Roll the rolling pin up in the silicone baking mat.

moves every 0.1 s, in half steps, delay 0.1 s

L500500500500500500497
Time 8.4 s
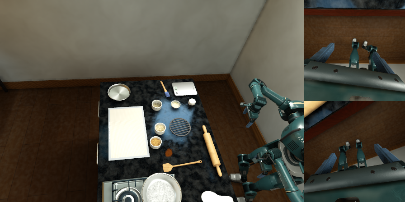C550 R700802468501600500509500600110e727773533 L702819383500600501508499600110e726782315

L489502509502506500500
L474504520502518502493
L461508533504528504500
L452508540504532504495
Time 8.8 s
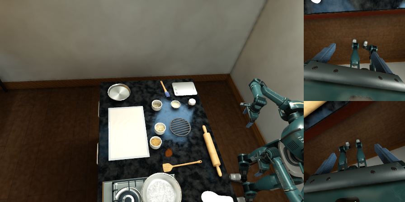C550 R700802468501600500509500600110e727773533 L697820387498600502520498598103e723782319

L450508542505536506500
L448508544505536506496
L448510544505536506500
L448510544506536504496
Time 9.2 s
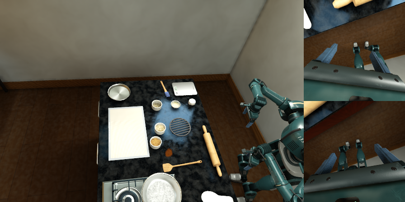C550 R700802468501600500509500600110e727773533 L686821396496600507545496589094e716784326

L450508544505536506500
L448508544505536506496
L450508544505538506500
L450508544505538506496
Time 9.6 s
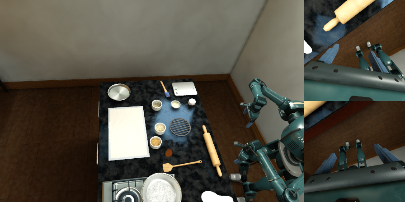C550 R700802468501600500509500600110e727773533 L674823405494599512568495573086e710786335

L450508544505536506500
L448508542505536506500e480496543
L448508542505536506500
L450508544505536506500
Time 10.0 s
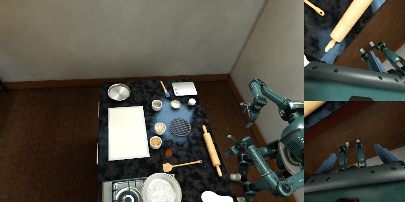C550 R700802468501600500509500600110e727773533 L665825413494598517584496555082e707786342

L452510544506536504500
L452510542503536506500
L457510538505536506500
L463514535505536506500
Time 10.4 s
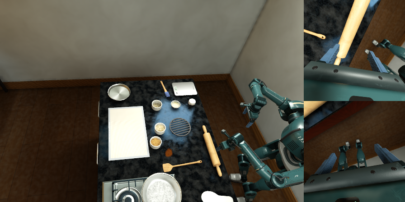C550 R700802468501600500509500600110e727773533 L654827423496598521595498530082e703787354

L467526533504528504500
L471542534502516504500
L480554528
L490558521
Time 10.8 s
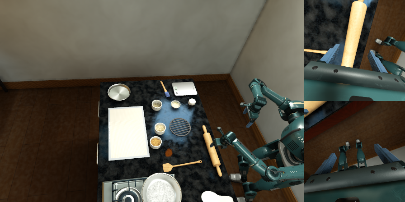C550 R700802468501600500509500600110e727773533 L647835430497597524599500513082e701791366

L497544512
hold
hold
hold
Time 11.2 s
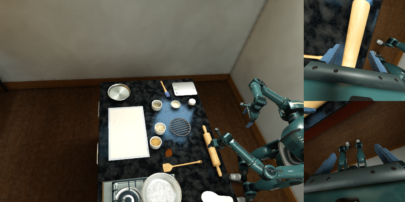C550 R700802468501600500509500600110e727773533 L646841432497597524599500513082e702793368

L500504500500500500496
L500524504
L499546508
L497558512500498500500
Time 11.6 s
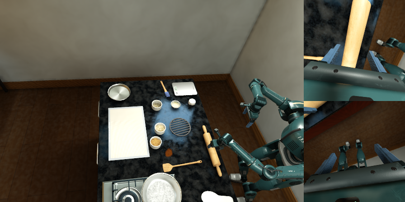C550 R700802468501600500509500600110e727773533 L646844432497597524599500513078e702795368

L499558514e505522514
L499554514e502518518
L499546512500500500503
L499528508
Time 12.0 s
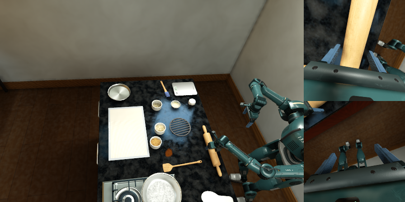C550 R700802468501600500509500600110e727773533 L646856435497597524599500514078e702799372

L500508502502500500496
hold
L500500500500500500460
L500500500
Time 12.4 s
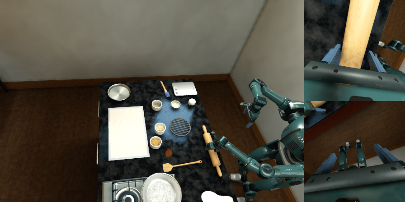C550 R700802468501600500509500600110e727773533 L645858436497597525599500514067e703801373

hold
hold
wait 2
L502496500
L500476498
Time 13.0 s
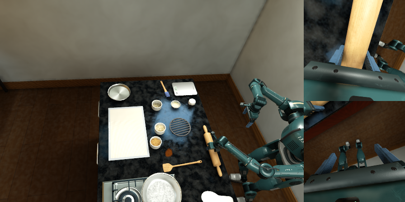C550 R700802468501600500509500600110e727773533 L645858436497597524599500514055e703801373

L500448498
L498418498
L501406494
L507408487
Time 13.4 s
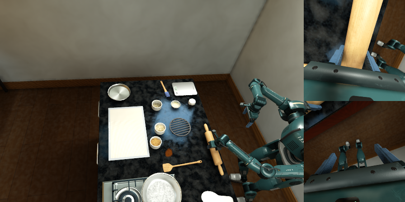C550 R700802468501600500509500600110e727773533 L645847435497597525599500514055e702795371

L512422479500498500500e499462468
L516444473500486500500e499470460
L517464469500472500500
L521478466500464500500
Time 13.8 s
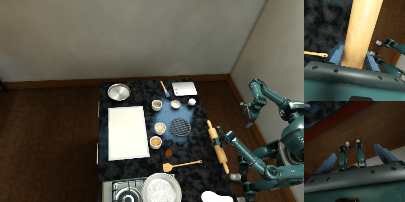C550 R700802468501600500509500600110e727773533 L648833431495597524598500518055e701790365

L523482462500464500500
L528488458500464500500
R500500498500500500491 L528490454500464500500
R493506489500500502500e498492496 L528492452500464500500
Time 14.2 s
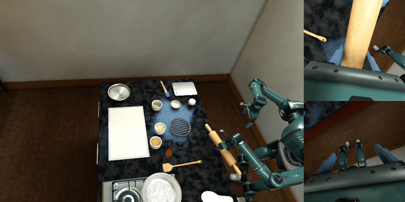C550 R700802468501600500509500600110e727773532 L654830422488597522588501547055e704789350

R484512479502500504477e497478490 L530492452500464498500
R473518468501500506500e494468481 L530494452500464498500
R465524459501500508473e486476473 L530492452500464500500
R464526455501500510500 L530492452500464500500
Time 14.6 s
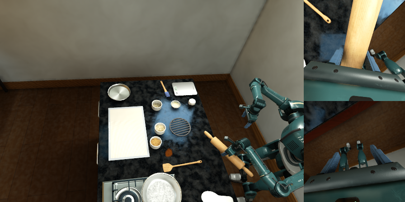C550 R695805463497600500509500600079e725768528 L660829412482597518572500570055e709789339

R462526455501500510473 L530492454500464500500
R462526455499500510500 L530492452500464498500
R462528455499500510483 L530492452498464498500e523492460
R462528453501500510500 L530492452498464500500e523490464
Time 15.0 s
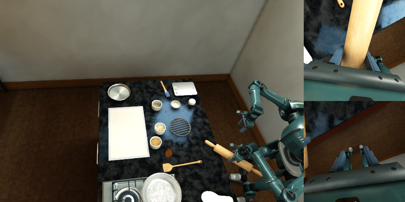C550 R688810454491600501509500600048e721769522 L666828403479597514553500585055e712789332

R462526453501500510500 L530492452500464500500e525494464
R464524455501500510500 L530492452500464500500e527496462
R465524459499500510500 L530492452500464500500e527494466
R473520468499500508500 L528492458500468500500e525494470
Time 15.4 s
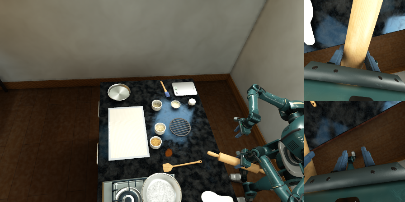C550 R679816443484599502509499600040e716771510 L674827392475597506524500597055e719787322

R482514478499500506500 L523494466500474498500e520492476
R491506487 L516496479498486498500e511496487
R496500496
L500496500500500500500
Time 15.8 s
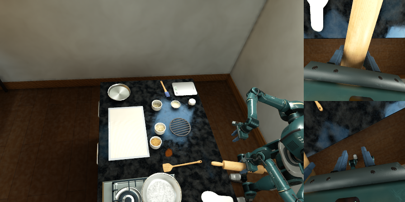C550 R675819439481598502509500600040e715772507 L678827386475597502509500600055e722787319

L500496502
hold
B502499496
B505496488
